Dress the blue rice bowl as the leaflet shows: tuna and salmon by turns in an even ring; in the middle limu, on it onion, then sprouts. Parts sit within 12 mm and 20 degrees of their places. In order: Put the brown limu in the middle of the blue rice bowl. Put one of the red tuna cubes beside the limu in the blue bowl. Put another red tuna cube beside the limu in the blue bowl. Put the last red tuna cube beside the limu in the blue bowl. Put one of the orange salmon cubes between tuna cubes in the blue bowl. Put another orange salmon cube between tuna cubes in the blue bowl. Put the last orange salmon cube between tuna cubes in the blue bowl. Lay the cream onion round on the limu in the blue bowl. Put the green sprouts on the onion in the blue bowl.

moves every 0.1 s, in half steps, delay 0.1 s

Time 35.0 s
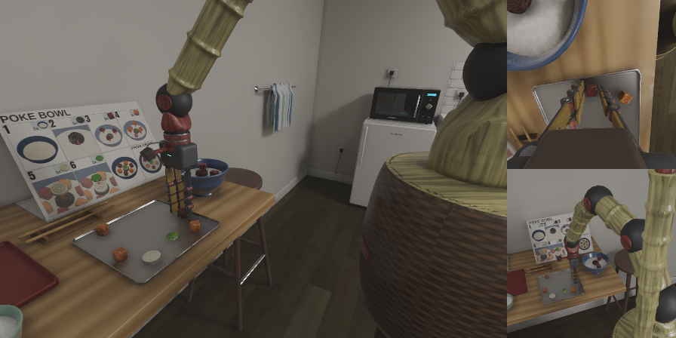C521 R455589403500600500580500439028e521440384

hold
hold
R502494500
R502478500
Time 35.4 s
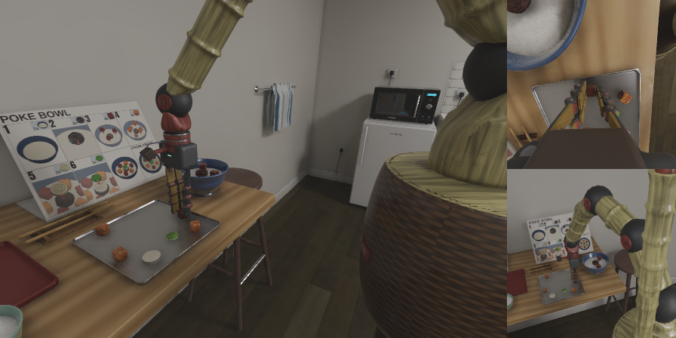C521 R455589403500600500580500439021e521440383

R502458502
R501432506500504500500
R501412516500508500500
R497402538500512500500
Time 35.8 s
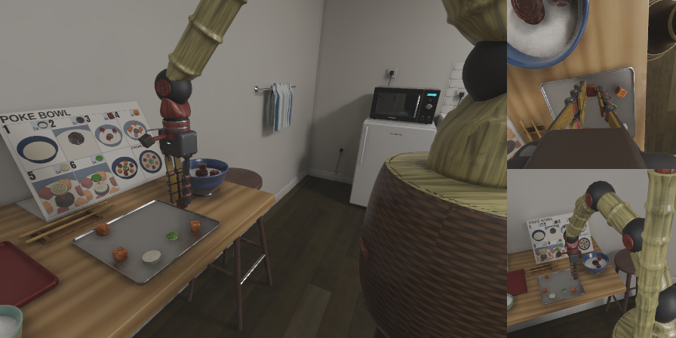C521 R454579404500600500578500438021e524435383

R495408562500516500500
R491428586498518500500
R491452600498518500500
R492480604500518498500
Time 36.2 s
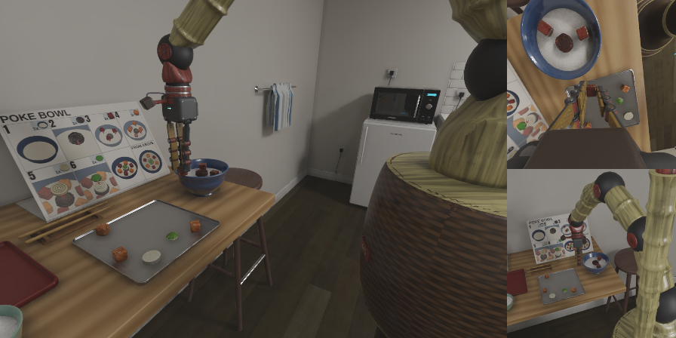C521 R453562418499600500570500429021e531427387

R491500596502518498500
R494516568502514500500
R497520538502510500500
R502512513502506500500
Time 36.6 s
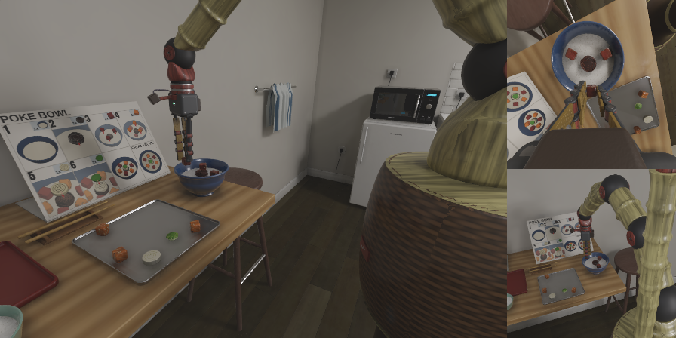C521 R451563436500600499562499421021e529432397

R502500500
hold
hold
hold
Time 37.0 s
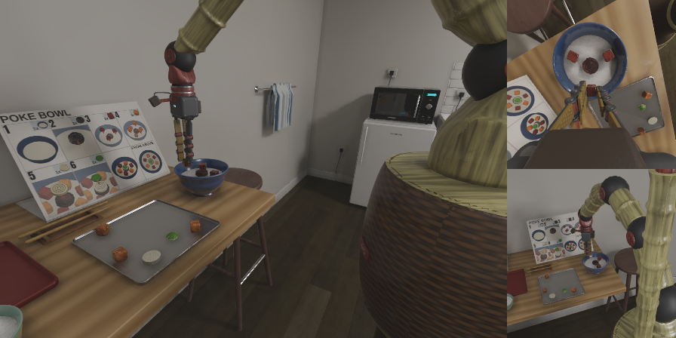C521 R451564437500600500560500420021e529434398

hold
hold
hold
R503496494
hold
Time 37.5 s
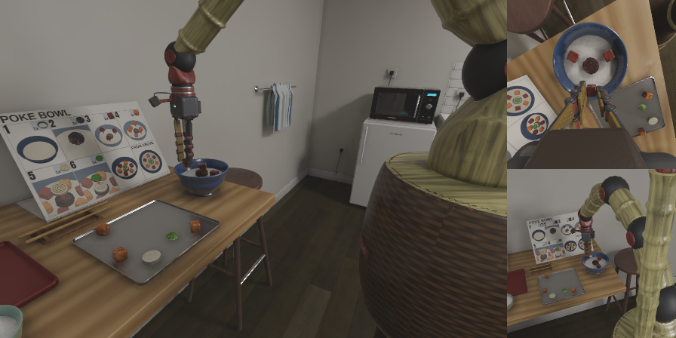C521 R451564437500600500560500420021e528434398

R501496496
hold
hold
R502508500
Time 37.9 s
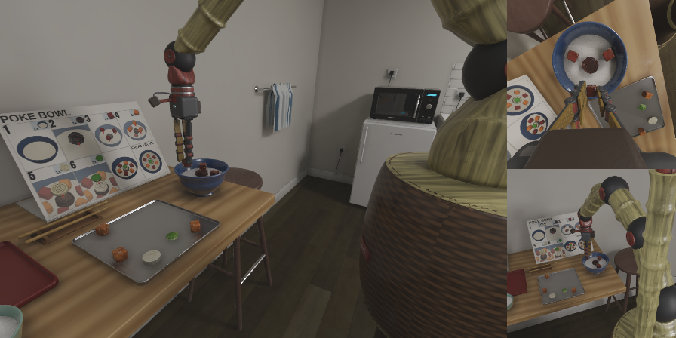C521 R451564437500600500560500420021e528434398

R502520500
R502532500
R502534500
R502528498
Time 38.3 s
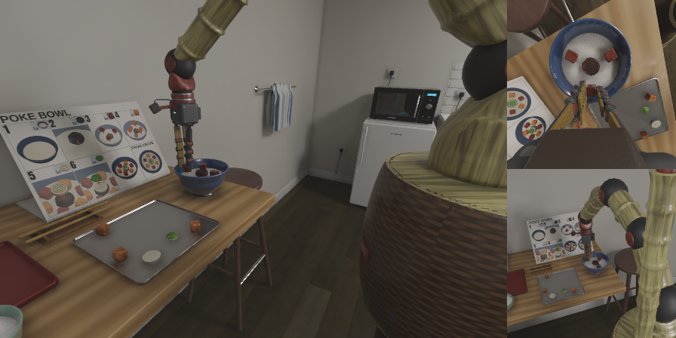C521 R451570437500600500560500420021e527436399

R502518498500500502507
R502508498
R502502498
hold
